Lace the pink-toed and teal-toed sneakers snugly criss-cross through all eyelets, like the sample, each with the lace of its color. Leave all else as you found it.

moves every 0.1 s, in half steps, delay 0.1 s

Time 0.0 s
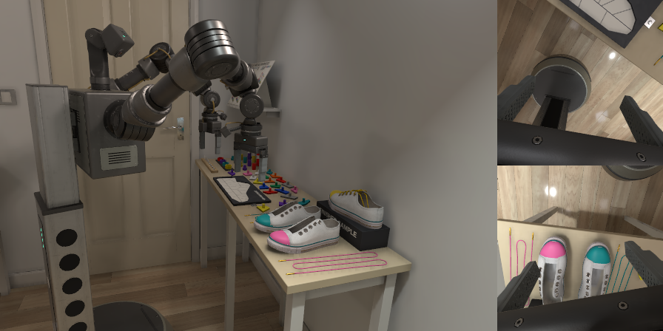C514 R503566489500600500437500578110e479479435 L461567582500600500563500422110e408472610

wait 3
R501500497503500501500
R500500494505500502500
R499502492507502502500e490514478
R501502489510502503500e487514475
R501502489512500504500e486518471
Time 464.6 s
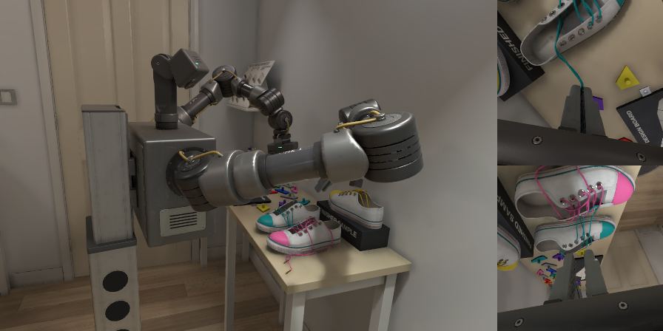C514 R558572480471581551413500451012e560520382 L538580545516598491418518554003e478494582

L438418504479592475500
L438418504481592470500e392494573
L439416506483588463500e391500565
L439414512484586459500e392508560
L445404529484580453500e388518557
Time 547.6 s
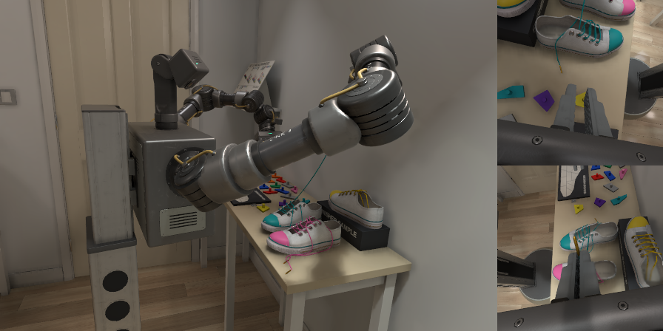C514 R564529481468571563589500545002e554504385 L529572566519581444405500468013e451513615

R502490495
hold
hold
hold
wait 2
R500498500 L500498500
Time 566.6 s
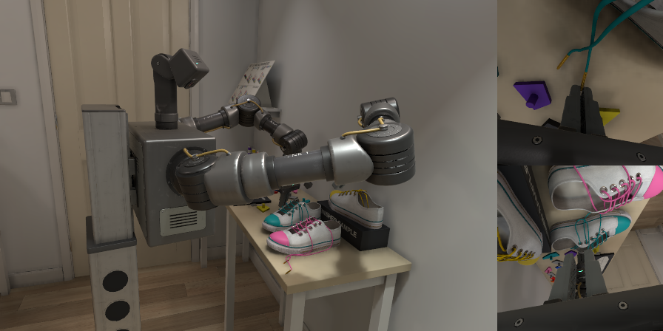C514 R573572489469581550415500448012e567526398 L538617558483596520425500434003e501522571

L487490513510502509500e506486468
L508518491496500495500
L519538481489500491500
L516538484491500492500
L508528491494500496510
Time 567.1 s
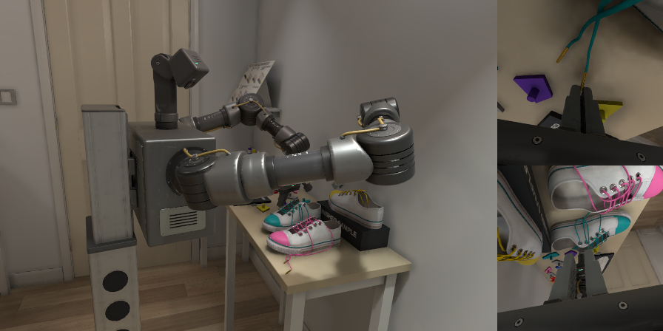C514 R573572489469581550415500448012e567526398 L538619558480595523424500435003e503520563

L501512497499500498500
hold
hold
L501494497497500499500
L504482494497500497500
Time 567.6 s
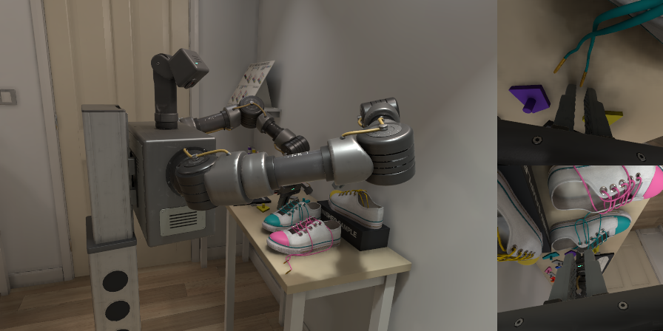C514 R573572489469581550415500448012e567526398 L539621558481596522424500435013e504522564

L513470483488500489500
L528466465473500477500
L535470459467500471500
L531480466470500474500
L520490478482500483500
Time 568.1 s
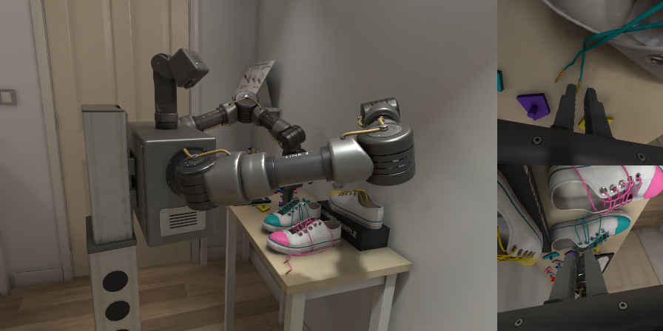C514 R573572489469581550415500448012e567526398 L544615551495600506424500435013e499518573

L511496488491500492500
hold
hold
hold
hold
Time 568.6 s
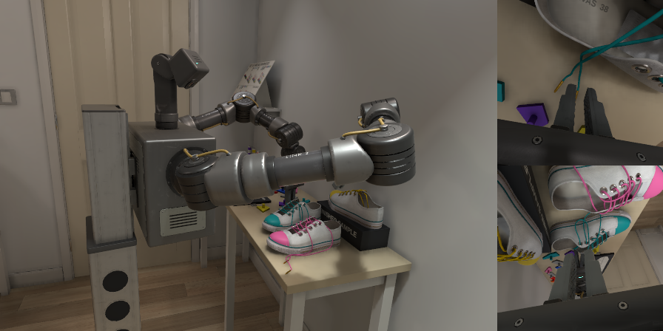C514 R573572489469581550415500448012e567526398 L546614549500600500424500435013e497519577

hold
hold
L492524507498502501500
L488548515
L488554515
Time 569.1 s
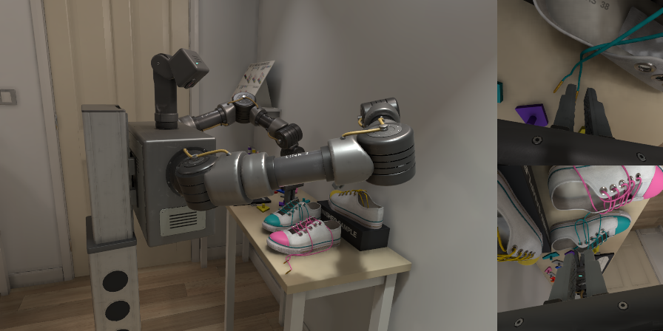C514 R573572489469581550415500448012e567526398 L545616550500600500424500435013e497519578

L494538508e504518505
L498520501
L499510498
hold
L500504500500502500487
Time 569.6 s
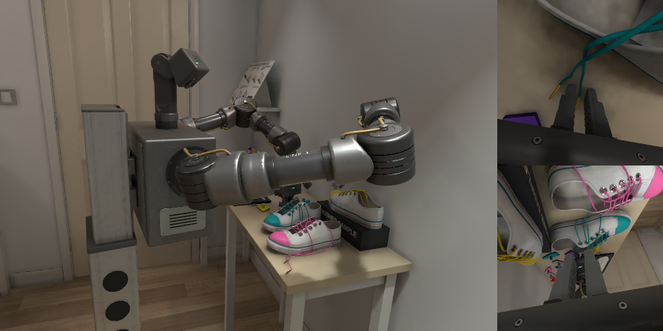C514 R573572489469581550415500448012e567526398 L544623551500600500424500435013e497524580

hold
hold
hold
hold
L499496498
L499488498
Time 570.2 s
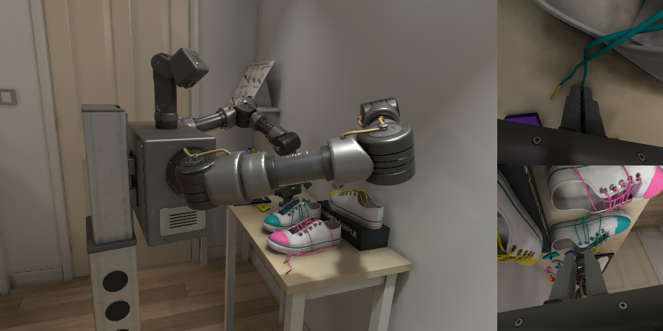C514 R573572489469581550415500448012e567526398 L544623551500600500423500436003e497524580

L500478500
L498472501
L498480501
hold
hold
